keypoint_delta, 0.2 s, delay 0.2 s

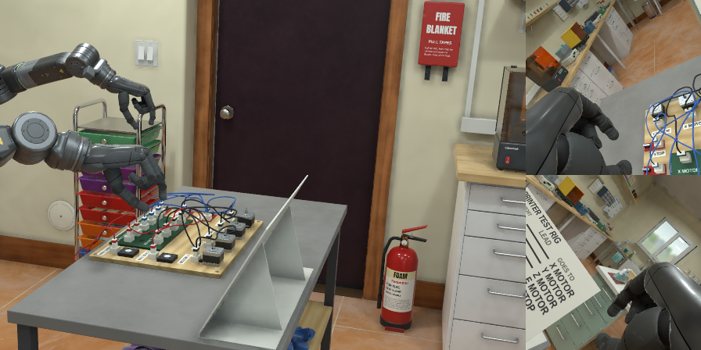R -171 347 1144, 54 84 7, 77 -53 36, 10, tips 15 29 124, 15 65 125, 6 43 74, -10 40 66, -21 39 59. L -301 346 1841, 29 96 4, -95 29 -13, 14, tips 15 -26 124, 15 -68 125, 6 -43 74, -10 -40 66, -22 -39 60. Base. Camera 1498, 1 25 97, 100 -5 0

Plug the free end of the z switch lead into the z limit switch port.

done
